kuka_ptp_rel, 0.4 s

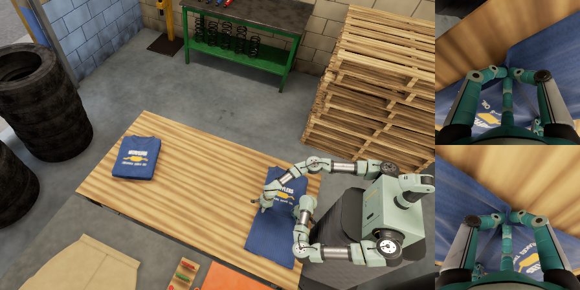R joints 80 -2 -112 49 -105 79 -61, 586 6 15, 0 0 -100, 0 -100 0, 4, tips 0 -10 143, 9 5 143, -9 4 142. L joints 60 15 -88 109 -158 115 144, 372 5 14, 0 0 -100, 0 100 0, 3, tips 0 10 143, 8 -4 143, -8 -4 142. Torso joints 405. Base. Camera 681 802 1604, 18 -58 -80, -94 -34 4

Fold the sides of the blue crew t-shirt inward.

R: PTP_REL {A1 2.74, A2 3.06, A3 0.09, A4 5.69, A5 -0.14, A6 0.78, A7 1.82}
R: GRIP(27.9)
L: PTP_REL {A1 2.13, A2 -1.58, A3 0.60, A4 1.31, A5 0.95, A6 2.60, A7 1.01}
L: GRIP(26.9)
